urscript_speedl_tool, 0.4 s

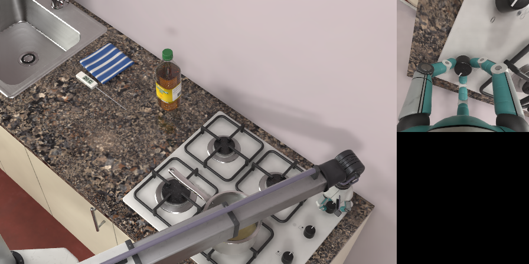R 466 1663 907, 0 100 0, -76 0 65, 28, tips 0 -23 147, 20 12 146, -17 10 146. Camera 1686, 1 81 58, 100 -2 0

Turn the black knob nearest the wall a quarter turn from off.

speedl(in_tool([0.000, -0.001, 0.001, 0.00, 0.00, 0.09]), a=5)
rq_move(232)
set_thumb([0.000, 0.010, -0.005])
set_index([-0.011, -0.009, -0.010])
set_middle([0.012, -0.006, -0.011])
